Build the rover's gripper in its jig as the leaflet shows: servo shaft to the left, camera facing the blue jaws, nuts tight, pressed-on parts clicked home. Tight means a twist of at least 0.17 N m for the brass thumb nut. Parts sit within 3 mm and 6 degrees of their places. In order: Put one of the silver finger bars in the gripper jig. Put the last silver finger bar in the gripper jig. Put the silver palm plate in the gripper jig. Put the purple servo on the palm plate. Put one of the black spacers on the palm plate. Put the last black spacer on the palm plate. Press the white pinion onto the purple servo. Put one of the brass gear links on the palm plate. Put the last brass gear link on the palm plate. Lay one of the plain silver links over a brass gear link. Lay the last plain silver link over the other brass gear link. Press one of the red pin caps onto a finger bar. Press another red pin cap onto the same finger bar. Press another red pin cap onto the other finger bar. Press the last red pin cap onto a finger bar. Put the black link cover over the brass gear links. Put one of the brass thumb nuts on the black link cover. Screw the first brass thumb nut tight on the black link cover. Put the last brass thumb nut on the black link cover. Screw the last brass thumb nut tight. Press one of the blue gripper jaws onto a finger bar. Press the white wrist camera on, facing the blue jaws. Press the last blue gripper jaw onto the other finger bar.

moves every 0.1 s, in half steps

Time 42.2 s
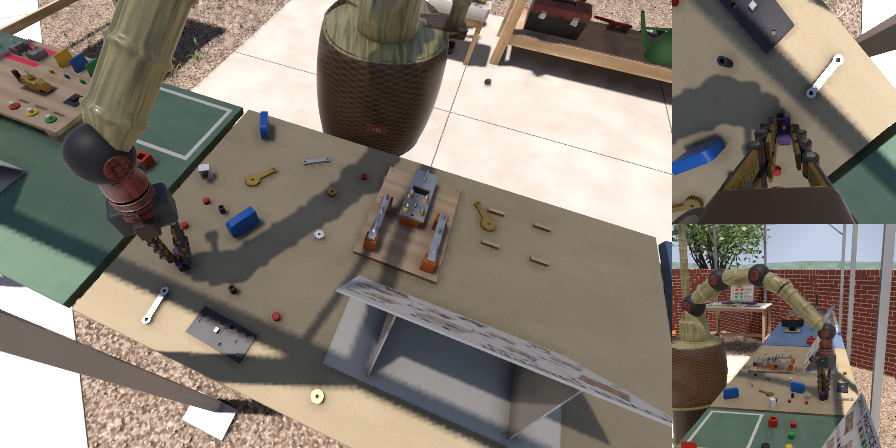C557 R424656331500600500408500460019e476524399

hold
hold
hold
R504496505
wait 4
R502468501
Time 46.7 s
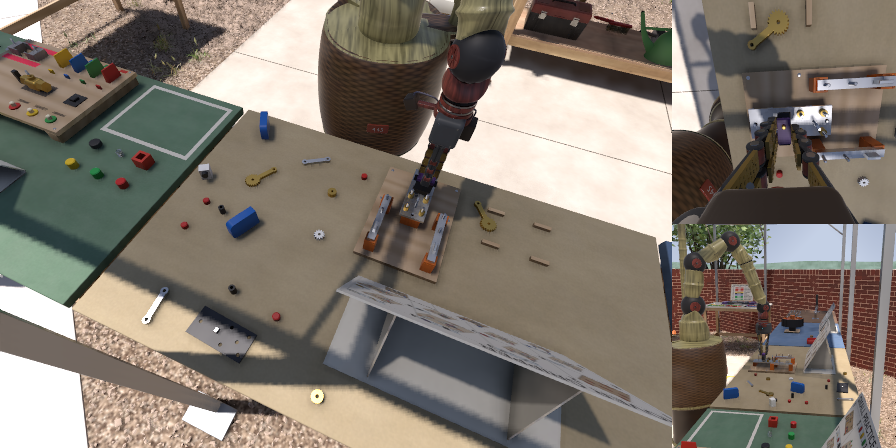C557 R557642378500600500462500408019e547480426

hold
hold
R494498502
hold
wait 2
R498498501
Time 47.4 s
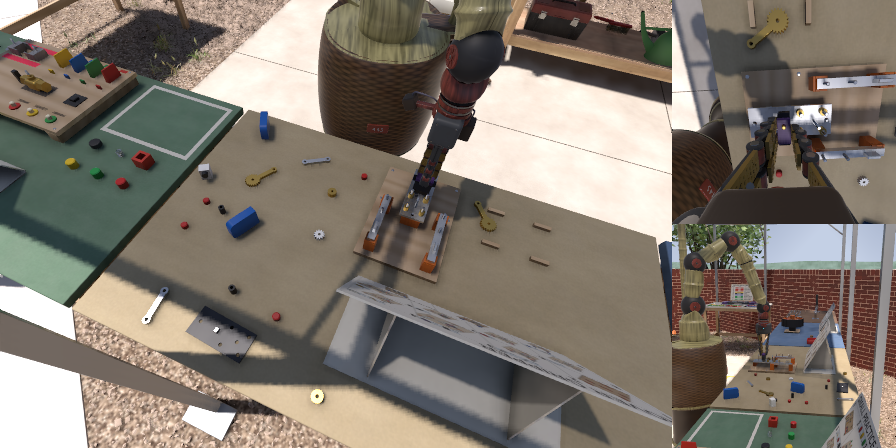C557 R557642378500600500461500408019e547481426

R498502501
R498506501500498500500
R499508502
R499508502
R499508502
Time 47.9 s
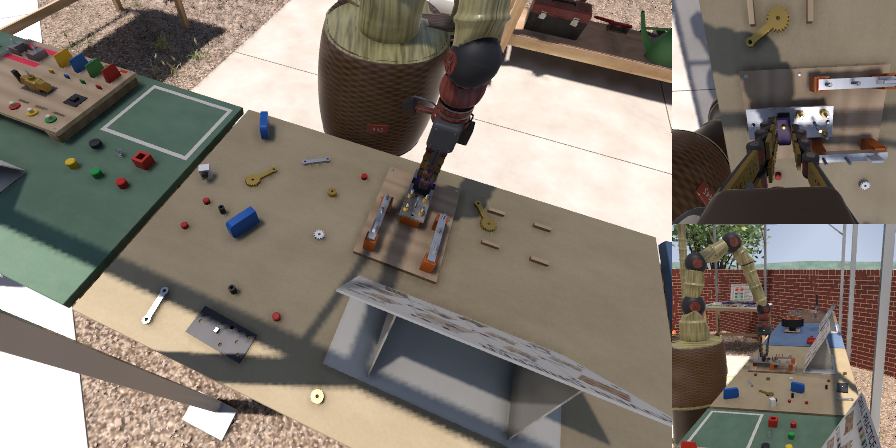C557 R557645377500600501462500407019e547482424

hold
hold
hold
R499510502
R499524502
R499526502
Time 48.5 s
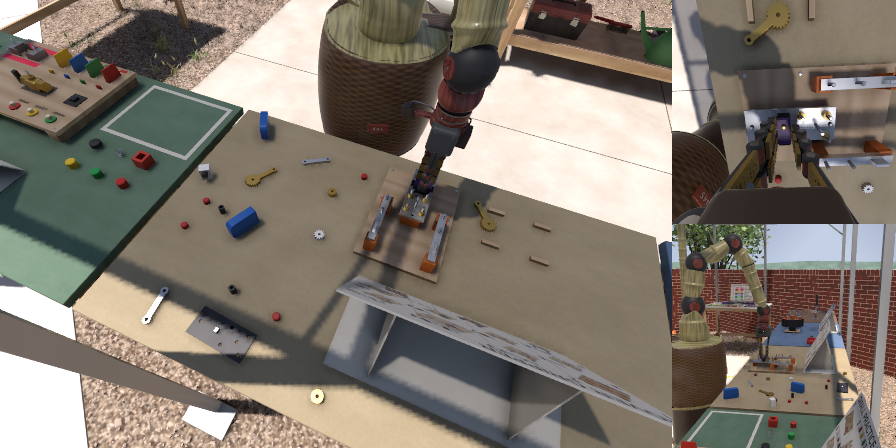C557 R557648378500600501462500407019e548484421

R498518501499500498510
R497506503498500499506
R497500503
hold
hold
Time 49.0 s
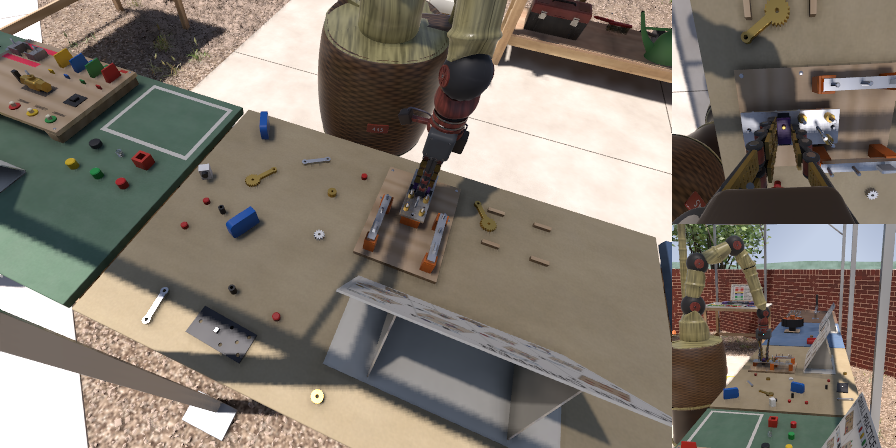C557 R557651378500600500462500407022e548486420

hold
hold
hold
R499468502
R497440503
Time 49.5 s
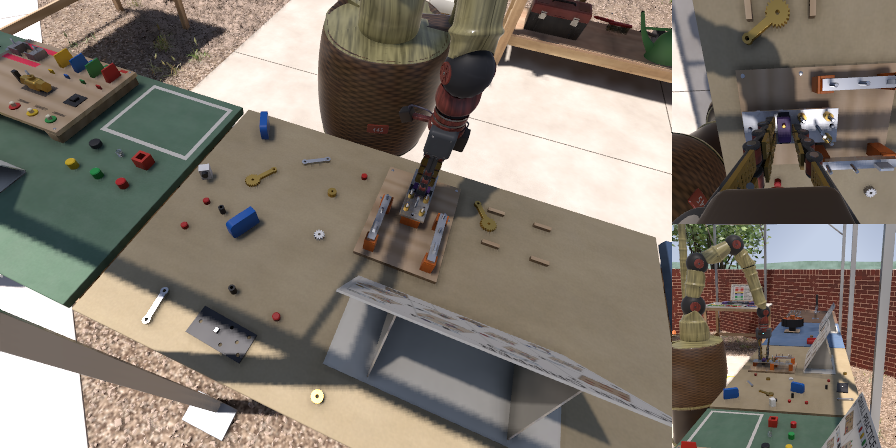C557 R557647377500600500462500407025e548485421

R494432502500500500500
R484446503502500499517
R455466497
R422482492
R388492490
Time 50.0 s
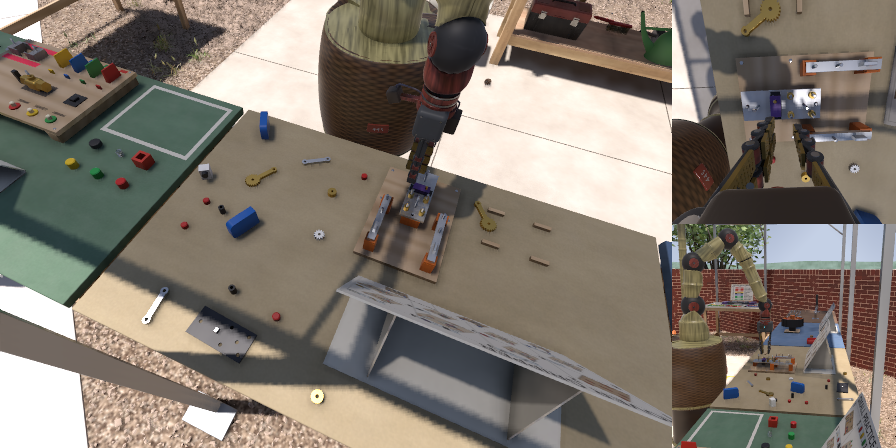C557 R546638377501600500462501407030e542478429

R369494488
R359496489499502502500
R357498489
R357500489499504504500
R356502487501506504500
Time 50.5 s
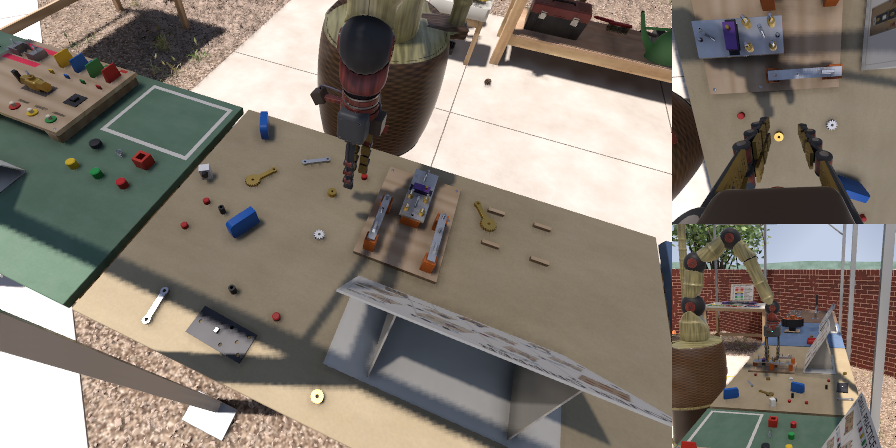C557 R515638373501600500461500408042e525479427

R356506487501510502500
R355512486499510502500
R358518487
R359522484499500504500
R361526482501496504500
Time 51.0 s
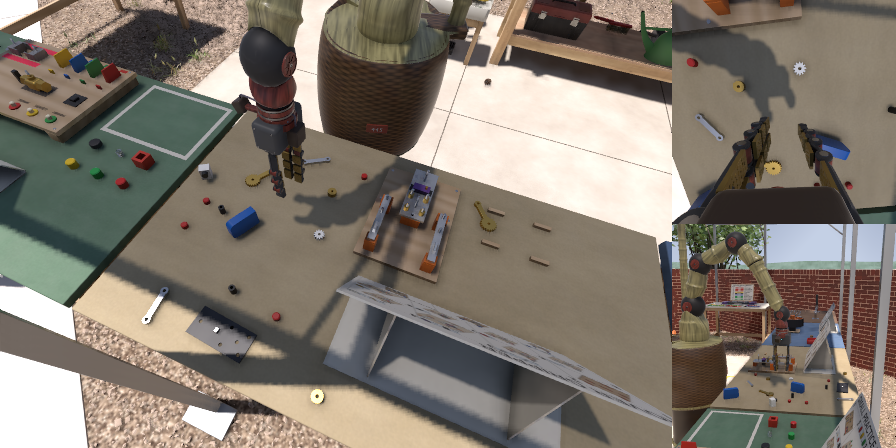C557 R475642369502600500457501410042e506486422

R363528481501494504500
R367530482499492504500
R376530484499492504500
R403530490499494502500
R433524491499496502500
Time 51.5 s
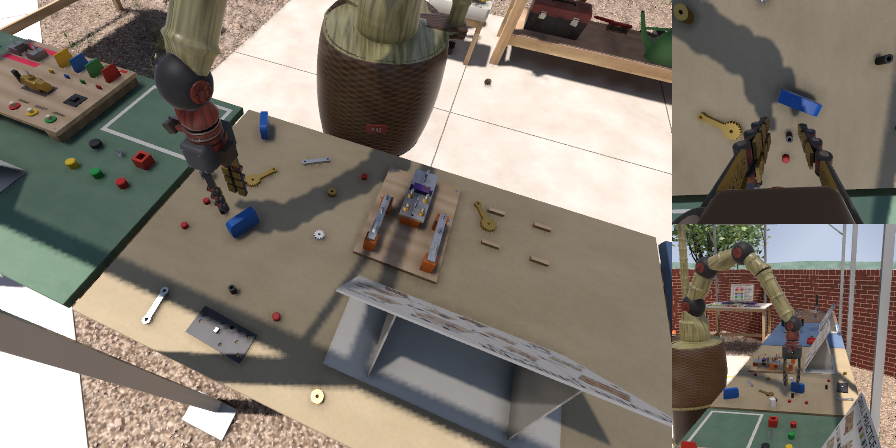C557 R445651364502600500462501408042e487499416

R465514496
hold
hold
hold
hold
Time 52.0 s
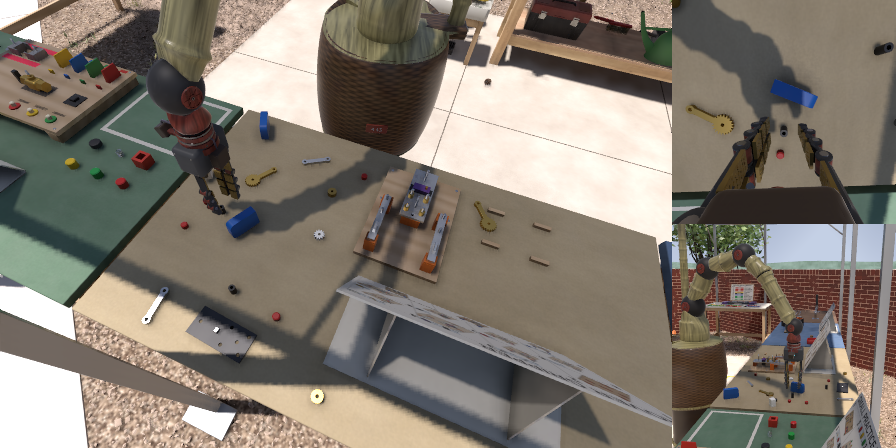C557 R442652364500600500462500407042e485501415

hold
R502498501
R504498501
hold
R504496501
hold
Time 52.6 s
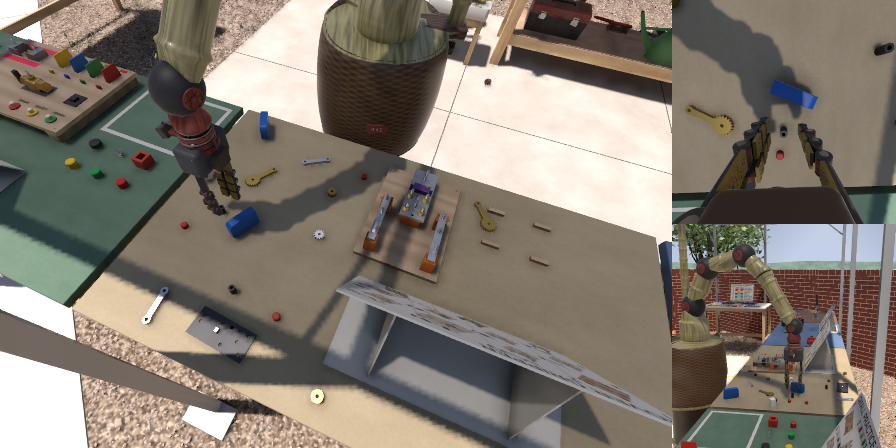C557 R443652364500600500462500407042e485502415

Re495496489
hold
hold
R486512508500500500486
R473528515
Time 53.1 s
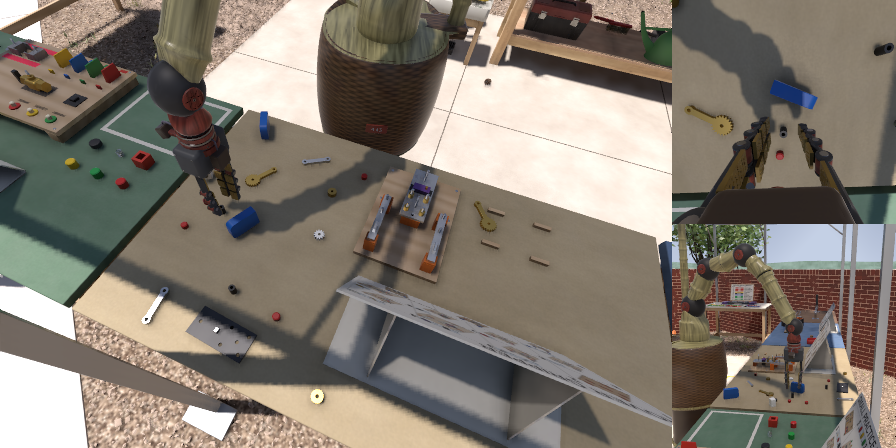C557 R442653364500600500463500407042e484502415

R477538513
R489532505
R501518502
hold
hold
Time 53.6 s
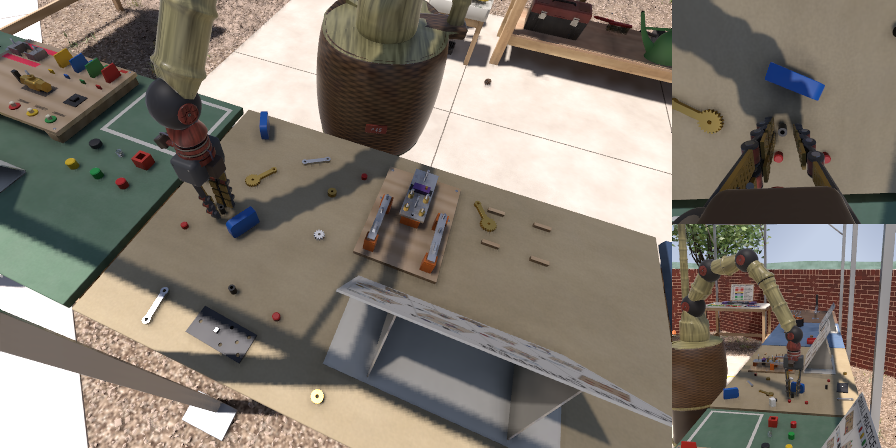C557 R439660365501600500462501407028e480507413

R502496501499500502472
R501496502
R501496502500500500500
hold
R502496501
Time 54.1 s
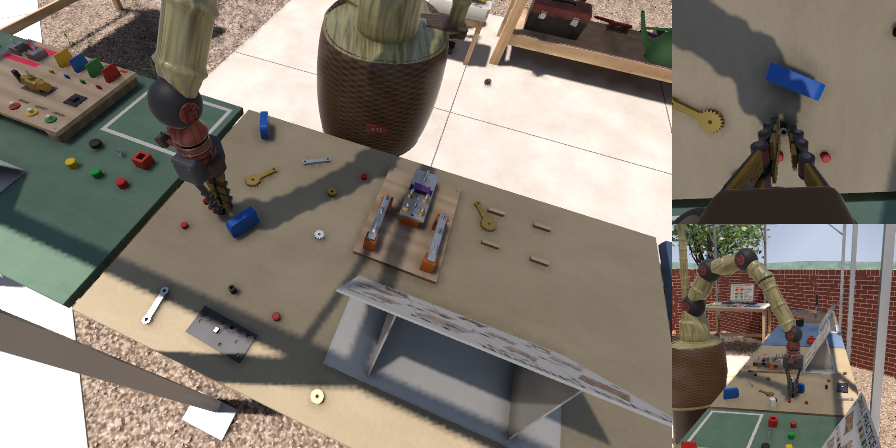C557 R439660365500600500463500407011e480507413

hold
hold
hold
hold
hold
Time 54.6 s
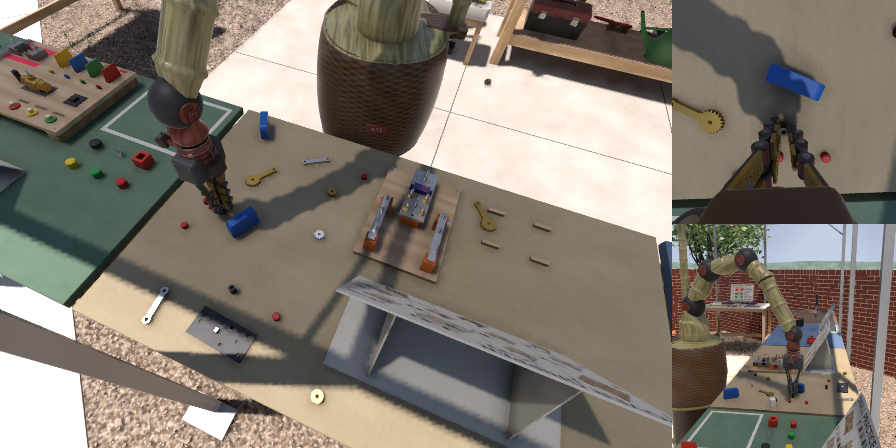C557 R439660365500600500463500407010e480507413

R502468501
R503442503
R509434503498502501500
R526452509500506500500
R557468510502512499500
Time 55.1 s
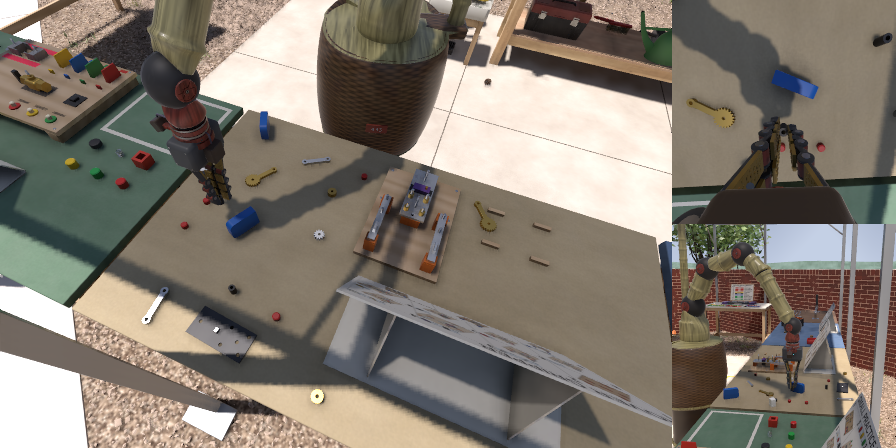C557 R441650366500600499461499408010e484499417

R588474513502520499500
R618478518500528500500
R634478522499532498500
R642480526499532498500
R640480526499534498500
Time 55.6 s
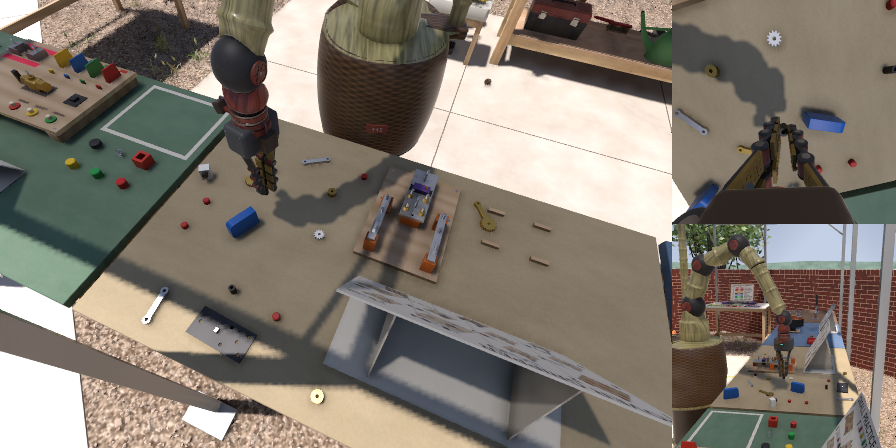C557 R469645370499600500441499420010e501488421

R639482524501534498500
R641482524501536496500
R641482524501538496500
R641478524499540496500
R641476524499538498500
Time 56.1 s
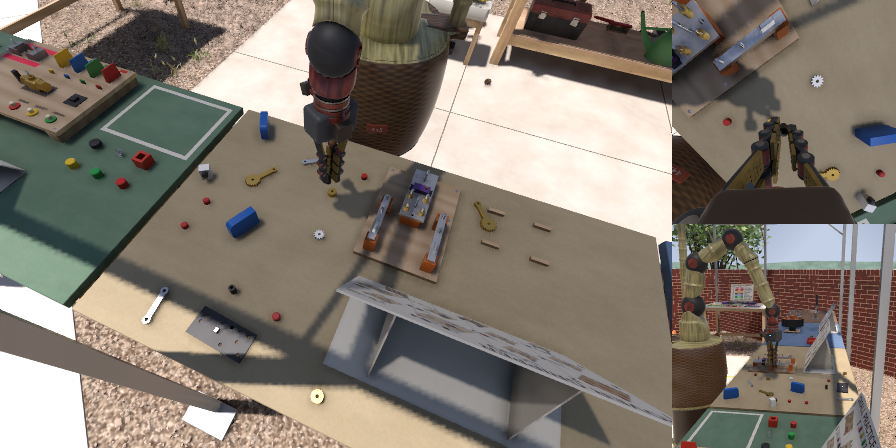C557 R505641376499600500418499443010e521480426

R641476524501536498500
R639478524501534496500
R639478522501534496500
R637478523501532496500
R632478522501530496500
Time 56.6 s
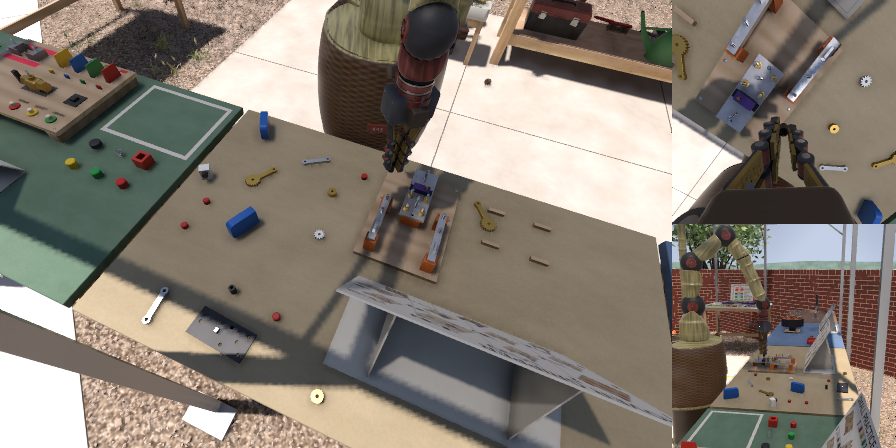C557 R540635382498600500405498470010e539475433

R613486522501526496500
R588492515501522496500
R552502507501514496500
R524510503
R506514500
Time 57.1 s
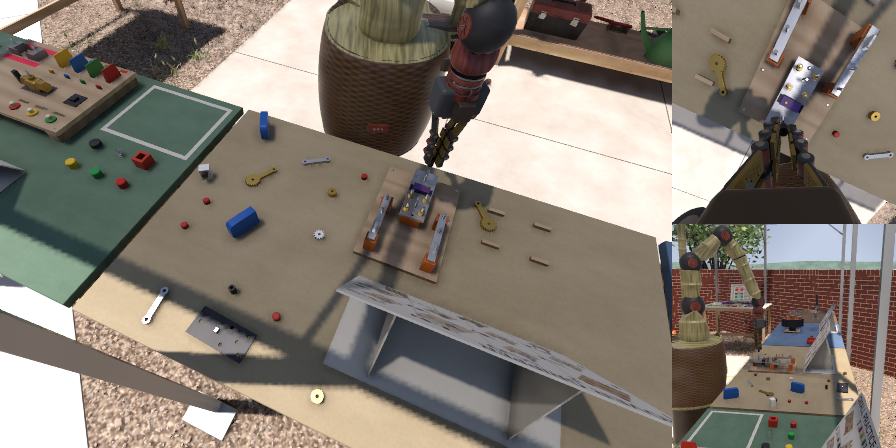C557 R559634385499600500401499486010e547474435

R500510500
R499504502
R499502502
hold
hold
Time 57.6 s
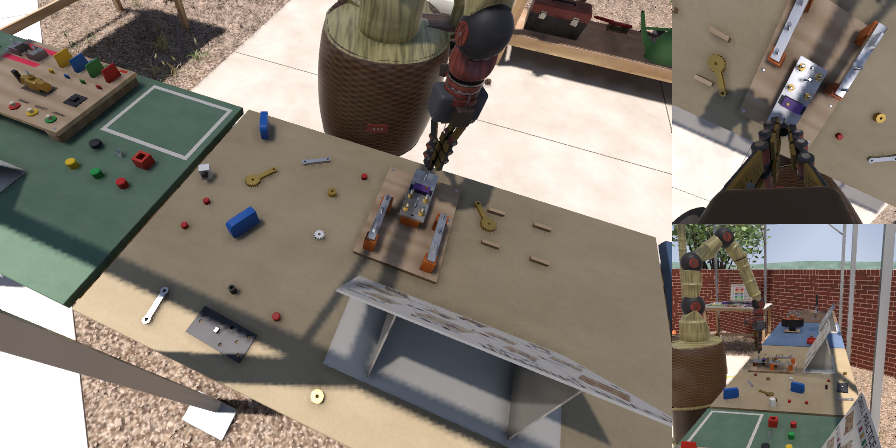C557 R560637385500600500401500486010e548476433

hold
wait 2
R497496503
R495496504
hold
hold
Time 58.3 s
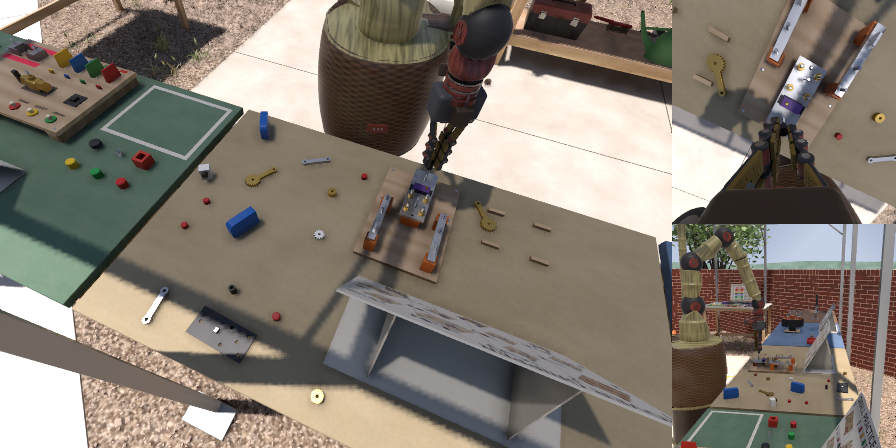C557 R559637385500600500401500486010e548476434

hold
R499500502
R499504502
R499508502
R499508502
R499508502
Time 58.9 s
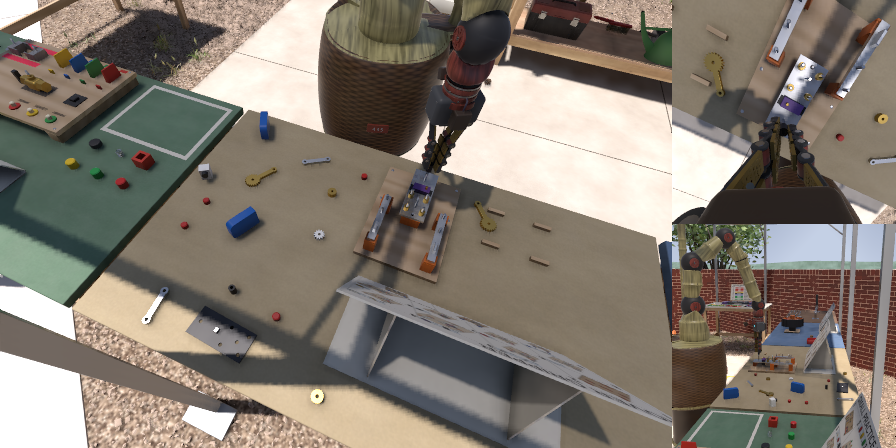C557 R559639385500600500401500486010e548477432

R499508502
hold
hold
hold
R497518503
R497538503
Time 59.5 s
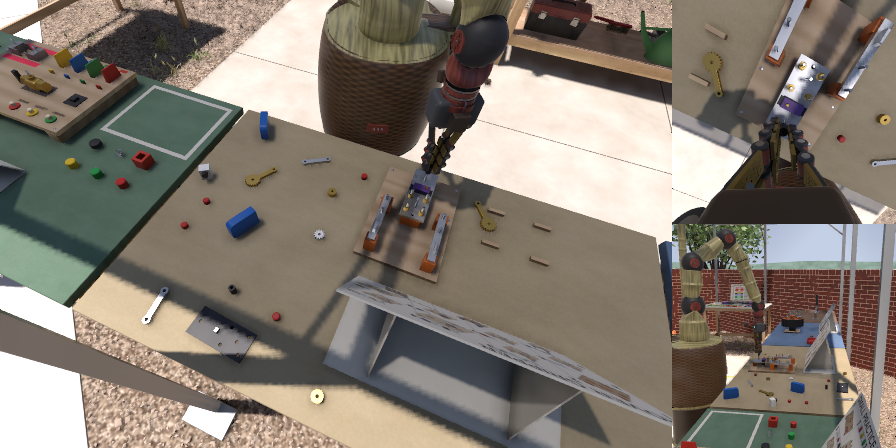C557 R559641385500600500401500486010e548478430

R499544502
R498530501499500498510
R499514502498500499507
hold
hold
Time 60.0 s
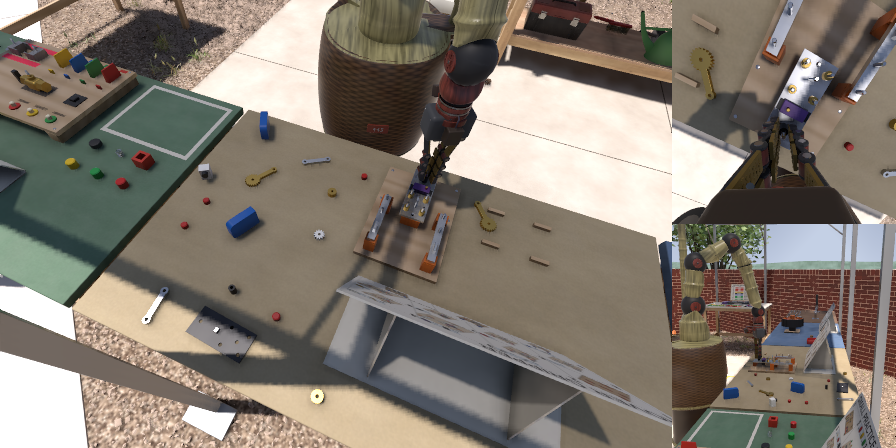C557 R559649385500600500401500486015e550483425

hold
hold
hold
hold
R497470503
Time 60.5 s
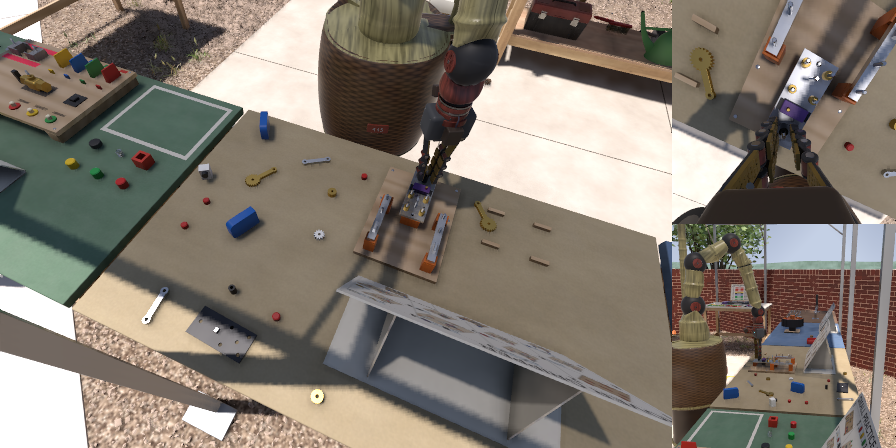C557 R559649385500600500401500486017e550483425

R496446501
R491440497500498500500
R481458491502496499525
R458476473502490499500
R433486453500482500500
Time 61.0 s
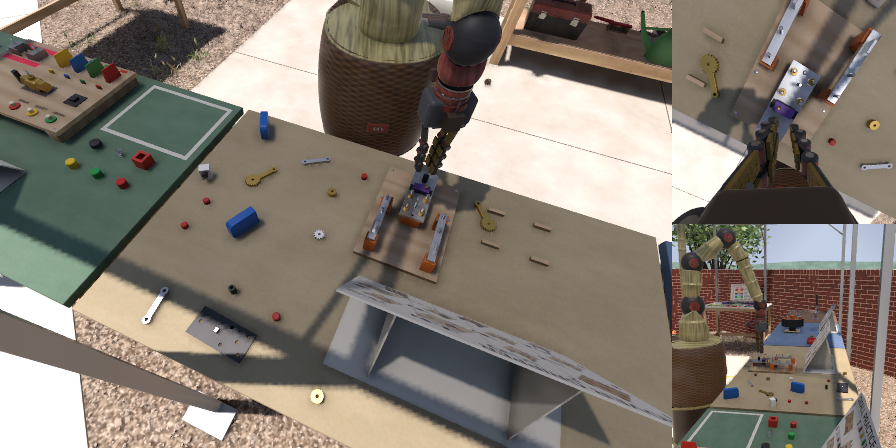C557 R554638381501600500402501481017e546477431

R408492438501474502500
R395494430501470502500
R390496427499470502500
R388498428499468502500
R388498428499468502500
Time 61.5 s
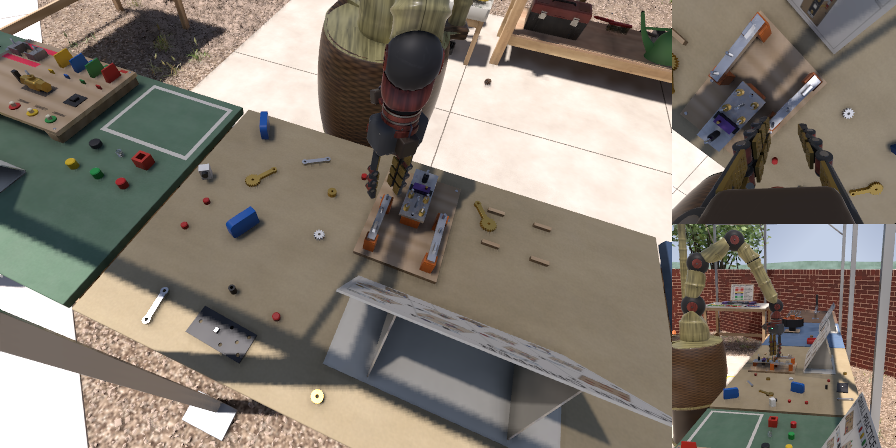C557 R528638363501600501410501456042e533481422

R387500426499466502500
R389504425499464502500
R389510425499460502500
R390514427499462502500
R390518427497464503500
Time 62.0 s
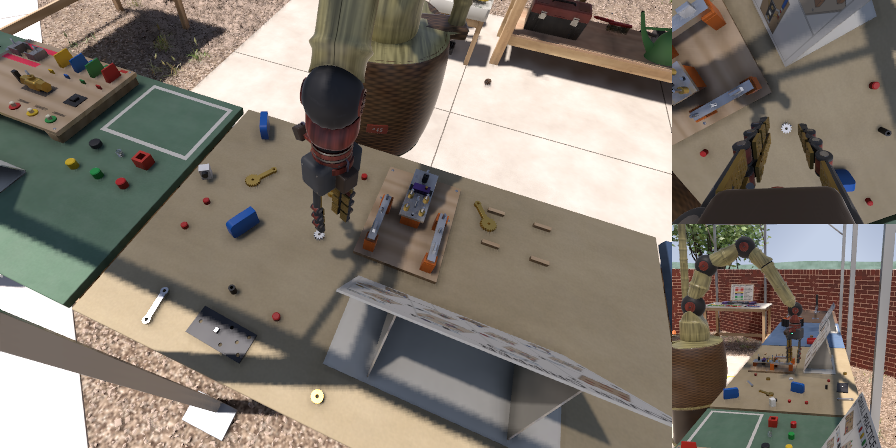C557 R500641343501600501429502430042e519490410

R392520426497468503500
R392520426499470502500
R392522426499470502500
R394524428499470502500
R399524428497472503500
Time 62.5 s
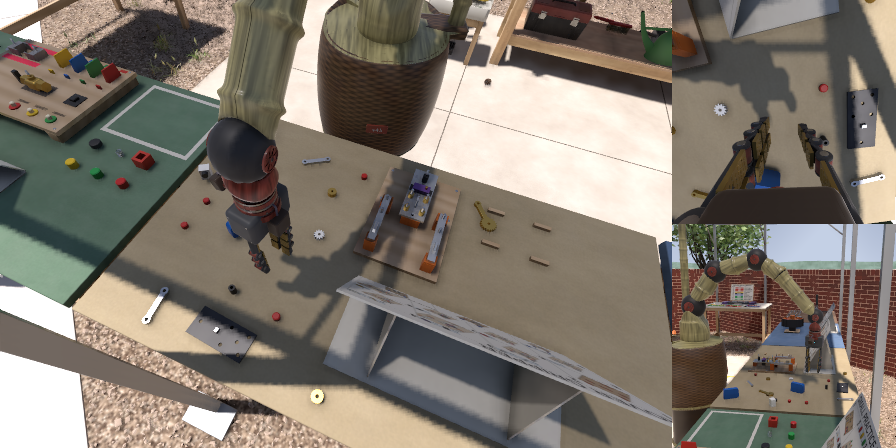C557 R473647324501600501450502413042e504505398

R407524434496474501500
R425524447496478501500
R448520466499484502500
R476510482
hold
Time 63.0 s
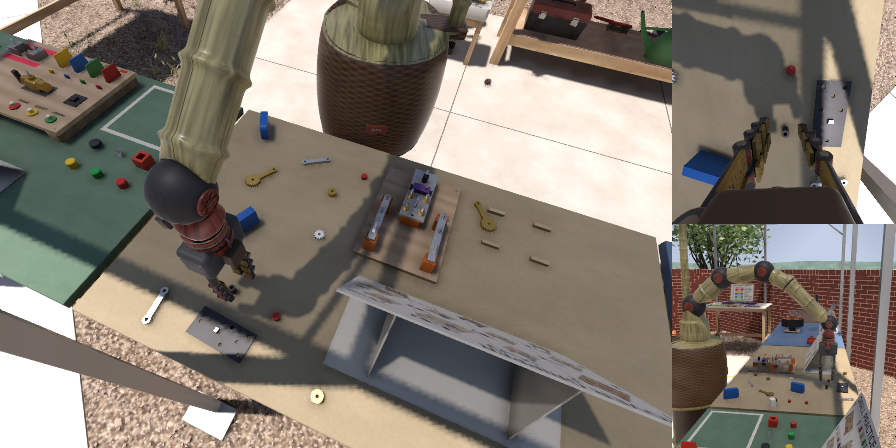C557 R458652314501600501463501407042e494520390

hold
hold
hold
hold
R502498499
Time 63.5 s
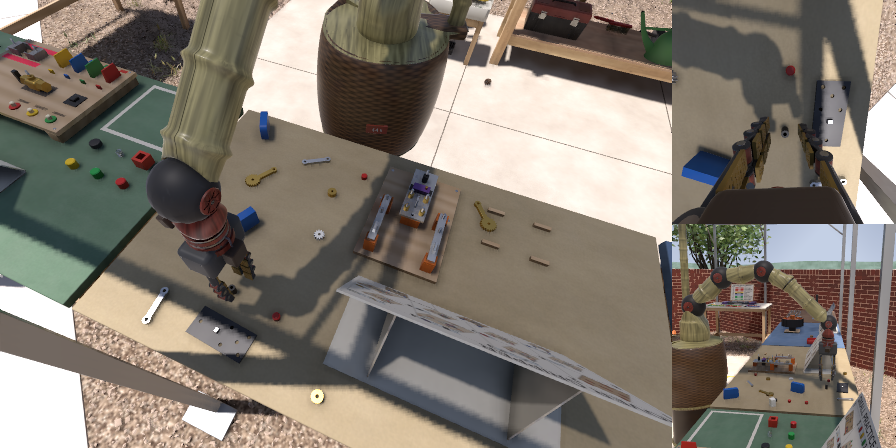C557 R458652314500600500462501407042e495520390

R504498501
R506496500
hold
hold
hold
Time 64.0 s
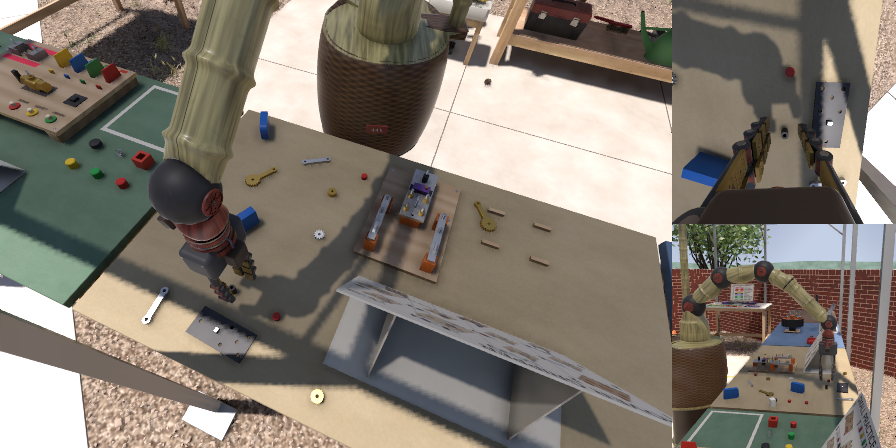C557 R459652314500600500462500407042e495520390

R483512507498500501486
R468528512
R472538513500500500500
R489532505
R501516502
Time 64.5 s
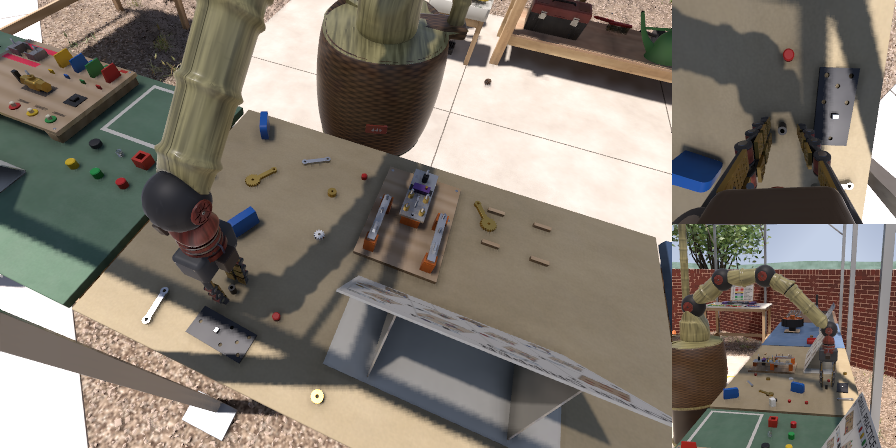C557 R453660315500600500462501407036e491525389

R505504503
hold
R503496503500500500472
hold
hold
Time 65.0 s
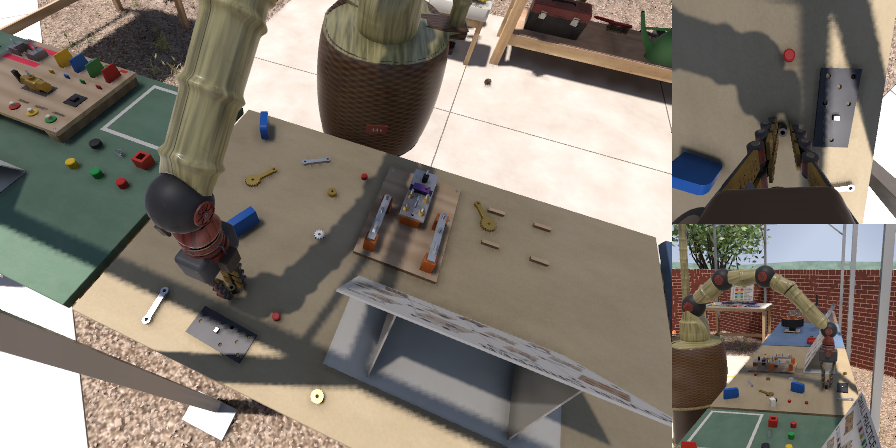C557 R454660315500600500462500407014e491525389

hold
hold
hold
hold
hold
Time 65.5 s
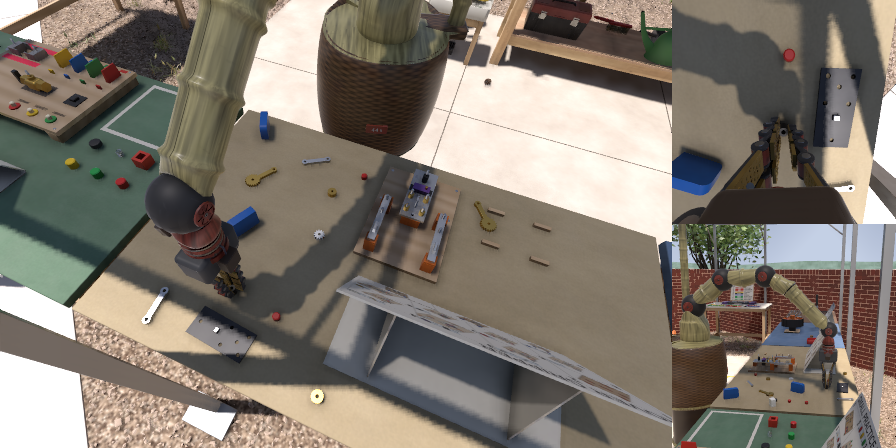C557 R454660315500600500462500407010e491525389

hold
hold
hold
hold
R503494503
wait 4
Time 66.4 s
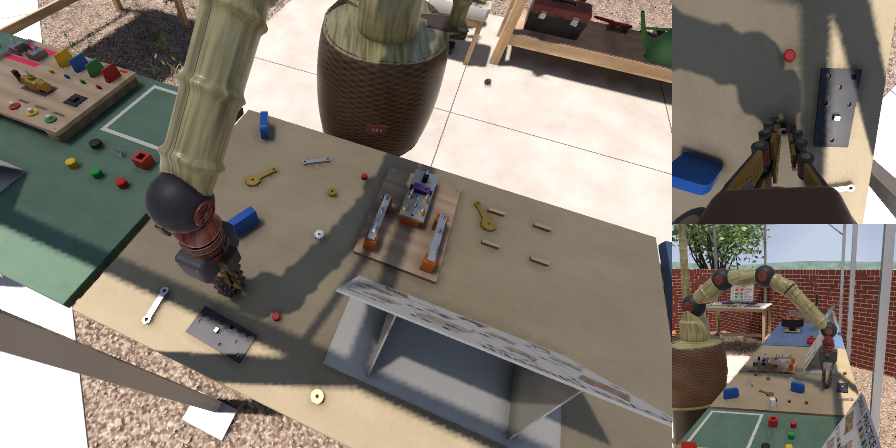C557 R454660315500600500462500407010e491525389

R501466504
R503440503
R510432505
R526452515
R552466528
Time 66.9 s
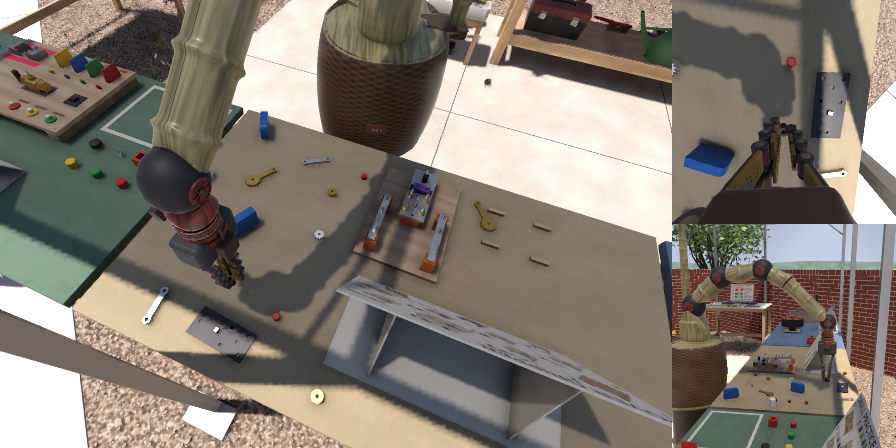C557 R456650317500600500462500407010e494517393

R581470540
R609472557
R624472563
R629474567
R627476566
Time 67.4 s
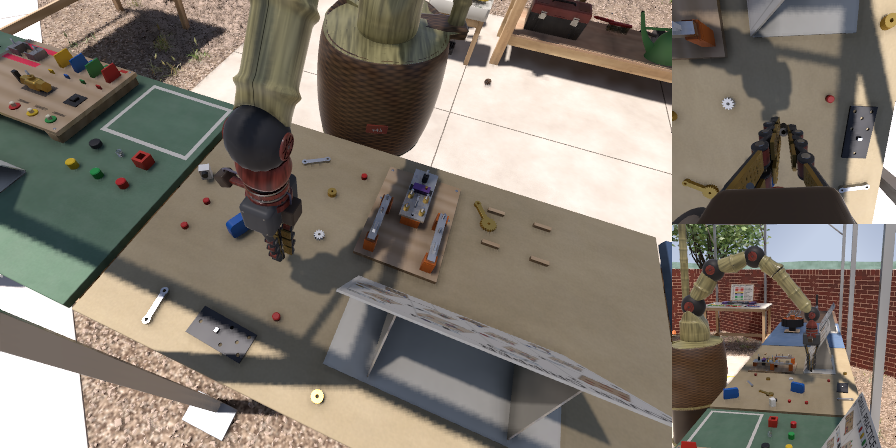C557 R482643330499600499462499407010e508500401

R627478566
R627478566
R629476565
R629476565
R629476565
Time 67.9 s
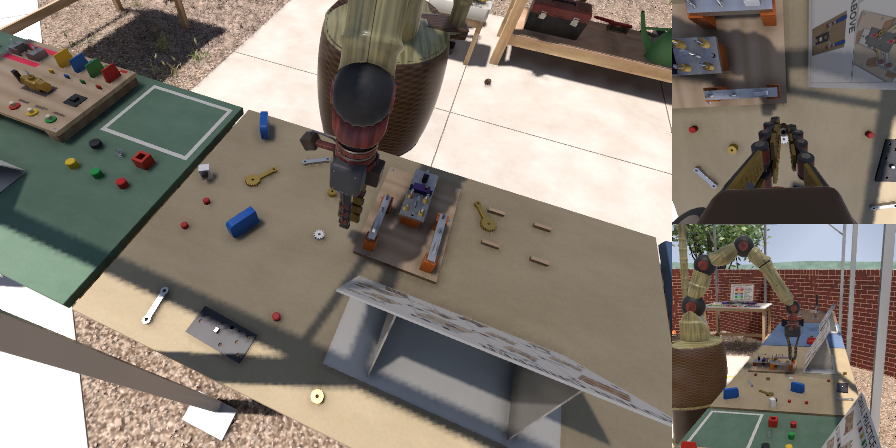C557 R514638346499600500462499407010e526487412

R627476566
R626476564
R622480563
R604486554
R580492543
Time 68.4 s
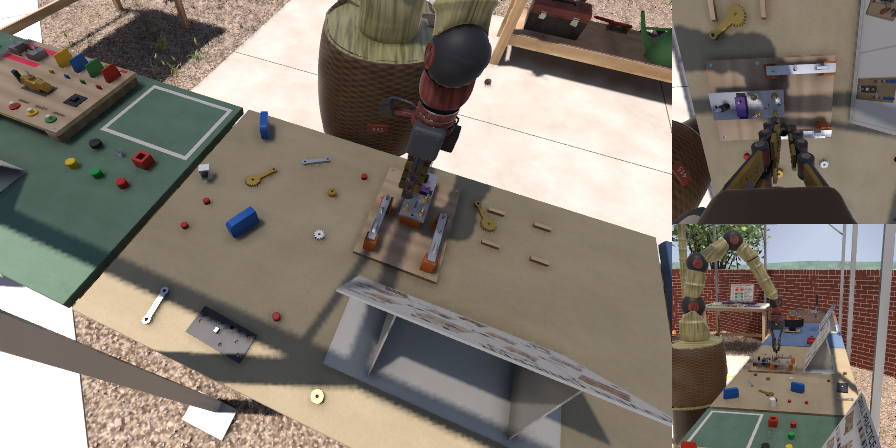C557 R545634362498600500462499407010e541479424

R549504525
R522512512
R506514505
R500508500
R499504502
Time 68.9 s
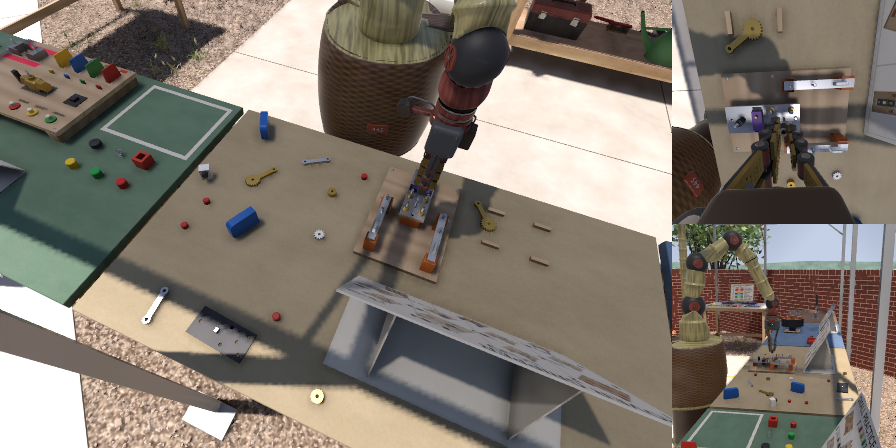C557 R552636365500600500462500407010e544480423

R499502502
hold
hold
hold
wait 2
R494498502
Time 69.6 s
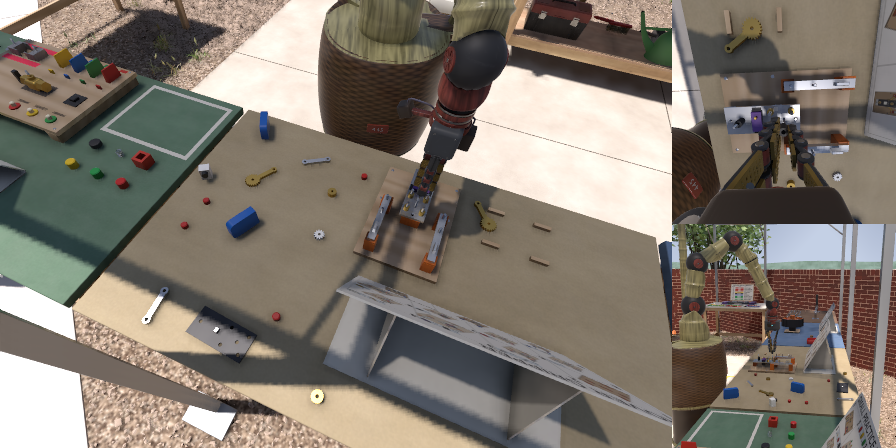C557 R552637365500600500462500407010e544480423

hold
hold
hold
R499500502
R499504502
R499506502
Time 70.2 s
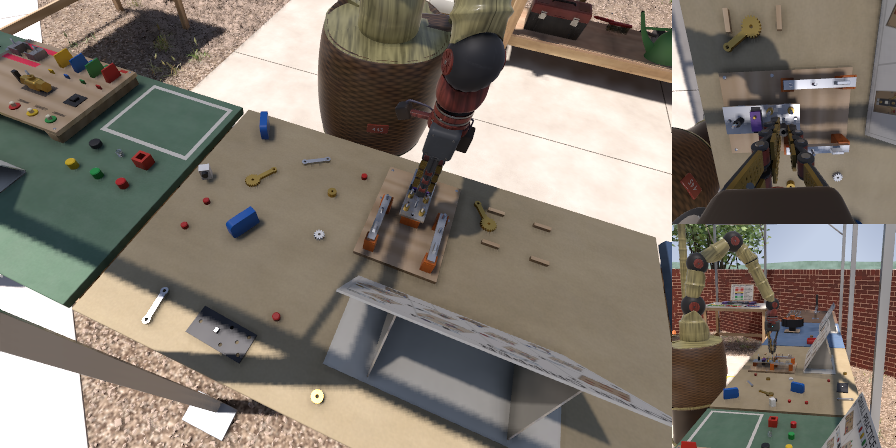C557 R551638365500600500462500407010e544481422

R499508502
R499508502
R497508503
hold
R499500502
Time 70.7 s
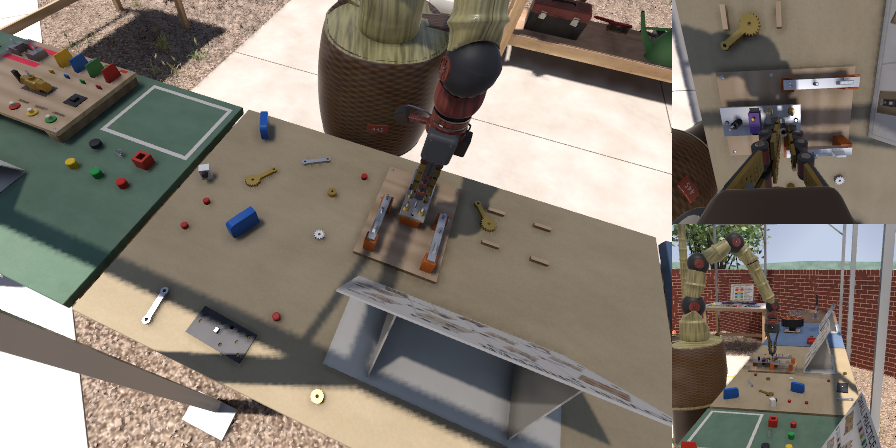C557 R551640365500600500462500407010e544482421

hold
hold
R499518502
R497538503
R497544503
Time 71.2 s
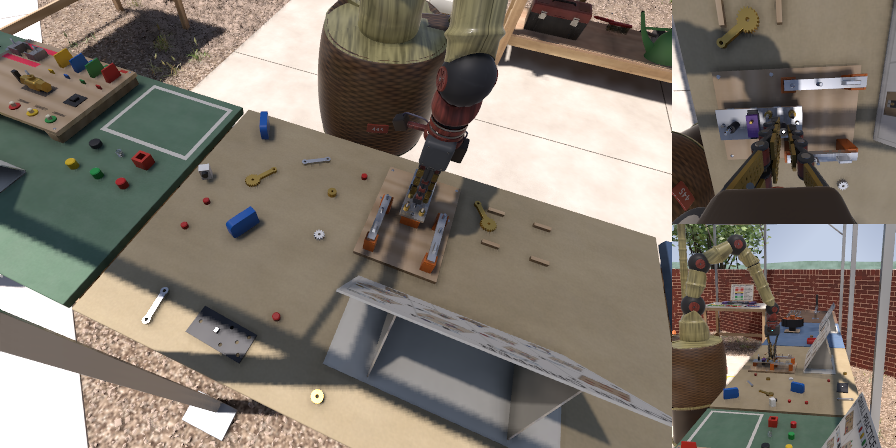C557 R551646365500600501462501407010e545485418

R498530501498500499510
R498512501498500499505
hold
hold
R499498502
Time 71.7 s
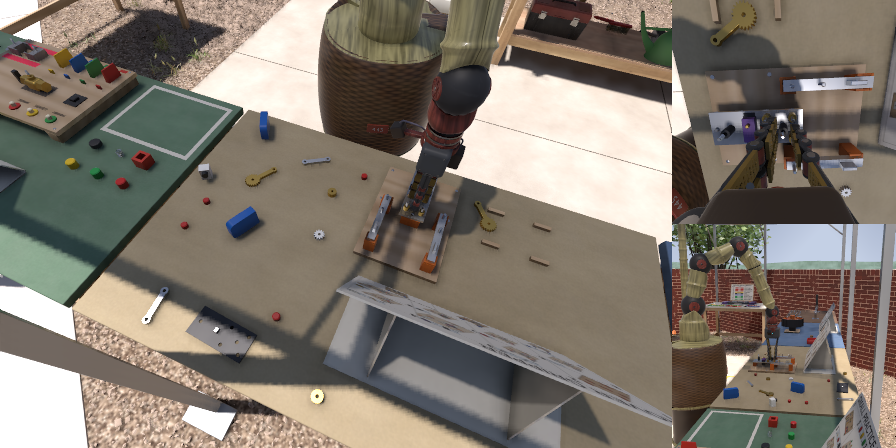C557 R551649365500600500462500407017e545487415

hold
hold
hold
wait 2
R499470502
R497446503
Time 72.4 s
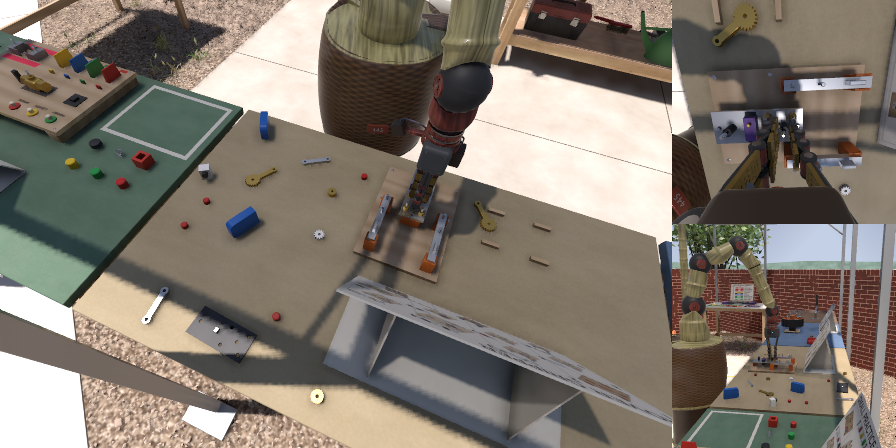C557 R551646365500600500462500407015e545486416

R492440500
R480456498500500500534
R455474489
R426486477
R397498471
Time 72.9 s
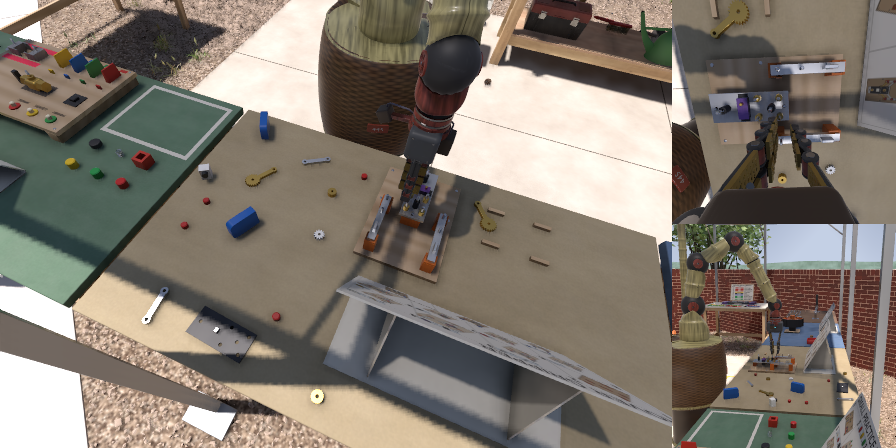C557 R541638362501600500462500407022e540481421

R381506465
R376520463501502502500
R378532464501504502500
R385542466
R394544468499504502500
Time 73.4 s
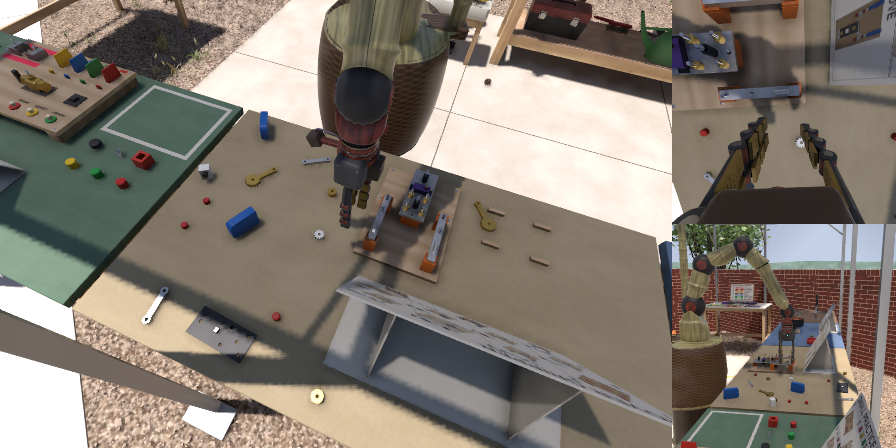C557 R511645352501600501461501408049e524489412

R417542475499504502500
R445534483
R473520494497502503500
hold
hold
